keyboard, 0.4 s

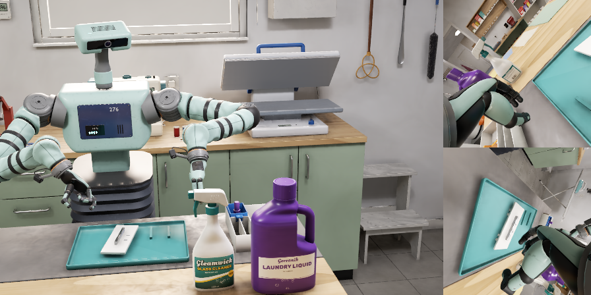R -423 619 1474, 20 64 -74, 78 35 52, 37, tips 12 5 95, 13 73 96, 5 36 62. L -84 622 1538, 3 100 -7, -13 7 99, 23, tips 13 -22 105, 18 -57 106, 3 -57 105. Base. Camera 750, -1 29 96, 100 2 0

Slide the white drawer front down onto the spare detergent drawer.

R> a17 r7 w8 q1 l2 L> a48 f13 s8 i1 e21 l1
